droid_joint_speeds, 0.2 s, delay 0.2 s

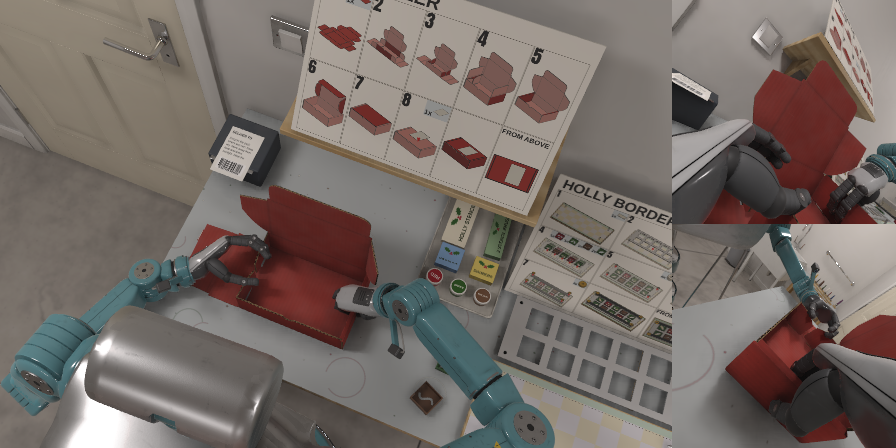R joints 60 42 -79 106 81 -52 -40, 394 -82 891, 7 1 -100, -7 100 0, 5, tips 16 39 121, 20 59 123, 5 60 123. L joints -12 26 -9 102 128 -37 -30, 378 127 935, 8 -99 -10, -98 -6 -19, 42, tips 20 -20 125, 21 -76 125, 5 -79 125. Torso joints 360. Base. Camera 23 -215 2281, 35 17 -92, 44 -90 0

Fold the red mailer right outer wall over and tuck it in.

[-0.17, 0.13, -0.03, 0.30, -0.71, 0.26, 0.25, 1.00, -0.001, -0.015, 0.007, 0.000, 0.005, 0.006, 0.000, 0.000, 0.000, 0.00, 0.00, 0.00, 0.00, 0.00, 0.00, 0.00, 0.53, 0.000, 0.000, 0.000, 0.000, 0.000, 0.000, 0.000, 0.000, 0.000, 0.000, 0.000, 0.000, 0.00]
